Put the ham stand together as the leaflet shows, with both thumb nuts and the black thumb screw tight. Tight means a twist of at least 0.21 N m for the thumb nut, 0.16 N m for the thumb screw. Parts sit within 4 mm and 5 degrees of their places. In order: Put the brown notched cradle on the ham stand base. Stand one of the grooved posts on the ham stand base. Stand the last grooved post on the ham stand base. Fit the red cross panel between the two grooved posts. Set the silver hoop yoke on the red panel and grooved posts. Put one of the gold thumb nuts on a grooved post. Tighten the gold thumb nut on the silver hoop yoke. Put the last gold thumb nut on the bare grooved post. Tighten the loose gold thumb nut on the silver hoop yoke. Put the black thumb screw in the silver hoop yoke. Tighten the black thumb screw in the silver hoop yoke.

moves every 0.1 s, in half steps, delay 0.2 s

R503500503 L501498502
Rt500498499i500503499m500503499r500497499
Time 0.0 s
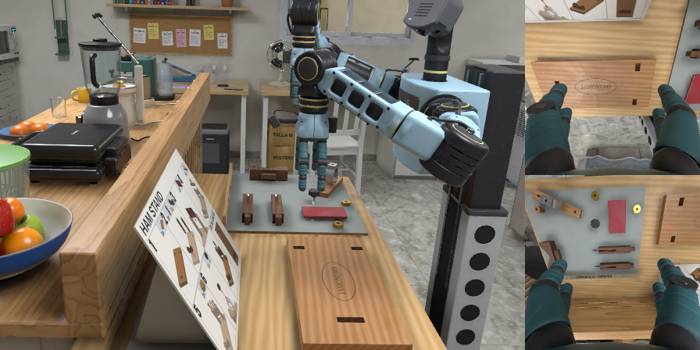C519 R524560584506600501497502400112t519434631i519566631m481566631r481434631e548537652 L528581499501600498499502600112t519566631i519434631m481434631r481566631e589560467

Rt500490495i500511495m500511495r500489495
Rt500480489i500520489m500520489r500480489
Rt500476484i500524484m500524484r500476484
Rt500481486i500520485m500520485r500480485
hold
R501498502
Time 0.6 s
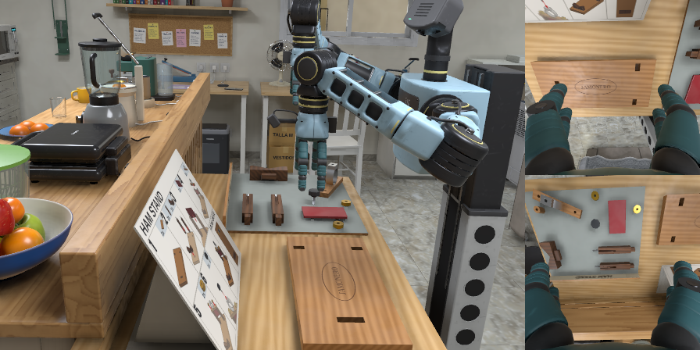C519 R524560584506600501497502400112t519413619i519586620m481586620r481414620e548537652 L527581499502600499499502600112t519566631i519434631m481434631r481566631e588560467

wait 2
R502500501
R497502497495502503500
R487508488488506505500
R475514478479512509500
R459520468470518512500
R445524458458522515500
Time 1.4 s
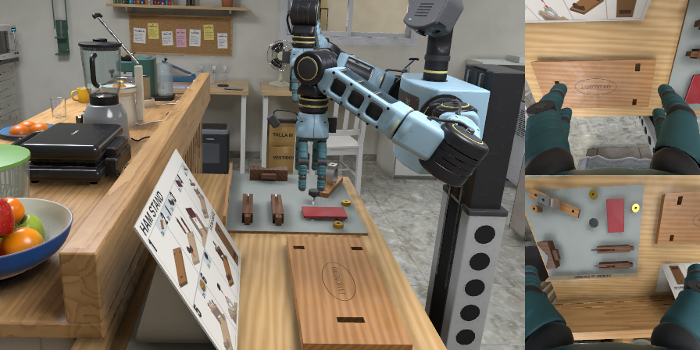C519 R523560583505600499496500400112t519407614i519593614m481593614r481407614e547537652 L527581499502600499499502600112t519566631i519434631m481434631r481566631e588560467

R429524449448526521500
R415520441437530524500
R403512439428532527500e491554541
R395502439420534532500e493560546
R388486448412534533500e497568553
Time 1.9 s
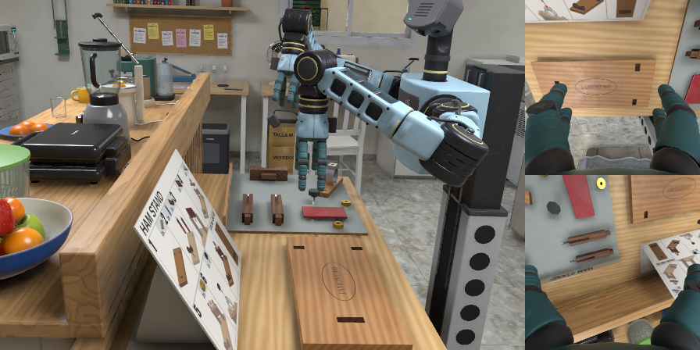C519 R511564574493596473483472406112t519407614i519593614m481593614r481407614e546544656 L527581499502600499499501600112t519566631i519434631m481434631r481566631e588560467

R390470456404532537500e501576556
R398454471399528540500e506584560
R414440488396522544500e514586562
R438428507394512545500e519590564
R468418526393502549500e526590563
